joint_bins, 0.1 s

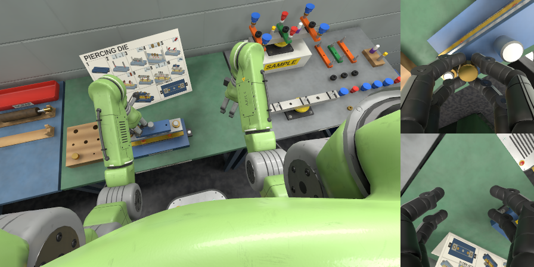R joints 5 -29 75 65 124 143 -17, 446 -233 190, 0 0 -100, -72 70 -1, 60, tips 18 -38 146, 18 38 147, -18 38 147, -18 -38 147. L joints -5 -6 28 95 107 163 167, 448 162 156, 0 0 -100, -58 -81 0, 6, tips 19 12 147, 18 -10 147, -18 -8 147, -18 9 147. Torso joints 840. Base. Head -13 67. Camera 90 -14 842, 38 -9 -92, -23 -97 0

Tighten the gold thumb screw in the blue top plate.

128 128 128 128 128 128 128 123 128 128 128 128 128 128 128 128 128 128 128 128 128 126 132 125 131 125 111 2 128 125 127 128 129 127 128 130 127 128 126 127 128 128 128 128 128 128
